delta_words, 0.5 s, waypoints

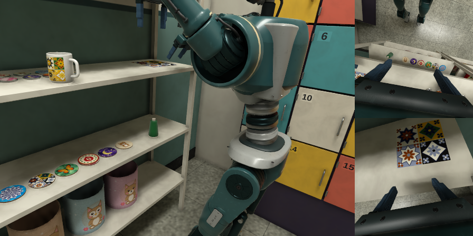R -3 134 1244, -47 82 32, 57 1 82, 90. L -93 -9 903, 0 100 0, -60 0 -80, 110. Camera 1302, 2 36 93, 100 -7 0

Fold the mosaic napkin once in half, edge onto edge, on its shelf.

R left 90 up 21 away 111 tipnear 7 cw 2 tipright 10 L right 0
